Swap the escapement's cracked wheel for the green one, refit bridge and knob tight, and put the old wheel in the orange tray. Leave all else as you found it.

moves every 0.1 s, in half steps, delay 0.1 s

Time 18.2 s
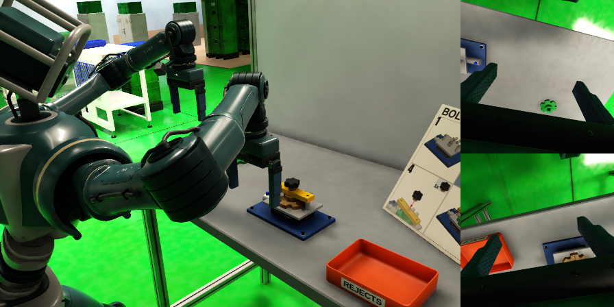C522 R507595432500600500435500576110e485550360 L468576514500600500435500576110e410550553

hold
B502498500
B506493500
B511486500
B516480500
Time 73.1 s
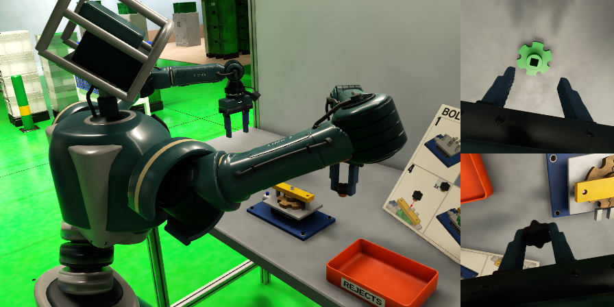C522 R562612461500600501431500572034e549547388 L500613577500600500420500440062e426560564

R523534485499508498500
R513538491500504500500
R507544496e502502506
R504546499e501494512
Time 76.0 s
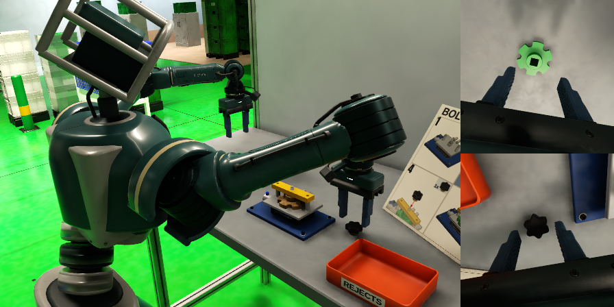C522 R567628458500600500435500576051e549548389 L500613577500600500420500440062e426560564

R500484500
hold
hold
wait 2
R498490501500506500500
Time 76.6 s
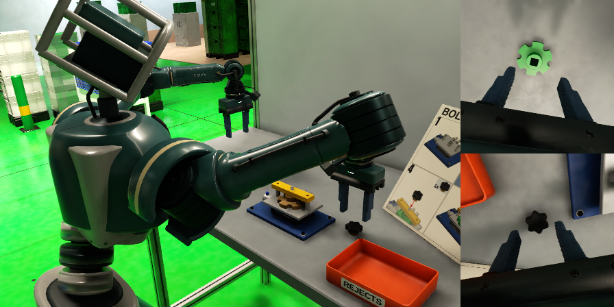C522 R567625457500600500435500576051e548546389 L500613577500600500420500440062e426560564

R498478501500512500500
R495466503500520500500
R492460503500528500500
R491460504500532500500
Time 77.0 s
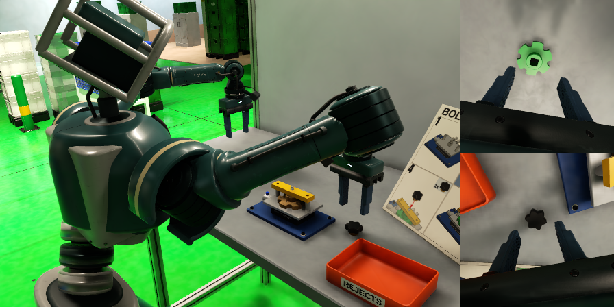C522 R566621458500600500442500582051e547544388 L500613577500600500420500440062e426560564

R489466505500532500500
R487474506500530500500
R482480509500528500500
R477484513500530500500
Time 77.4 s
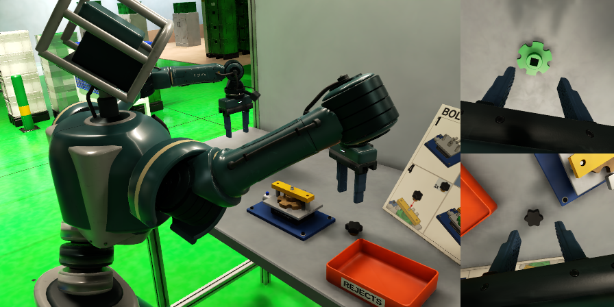C522 R563613459500600500466500594051e545540388 L500613577500600500420500440062e426560564

R472486516500530500500
R470488520500530500500
R468488521500530500500e496486515
R465490523500530500500e500496514
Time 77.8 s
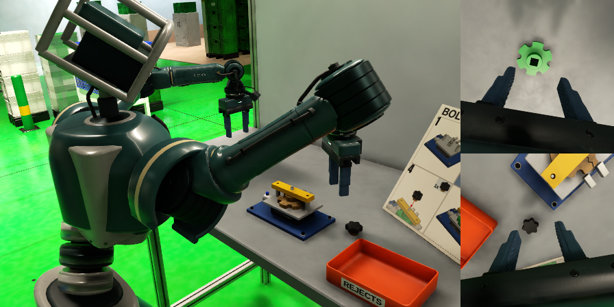C522 R557610463501600500488500599051e543536391 L500613577500600500420500440062e426560564

R465494523500530500500e503500515
R466494525501532502500
R468494524501532502500e500496519
R468494521500530500500e504502517
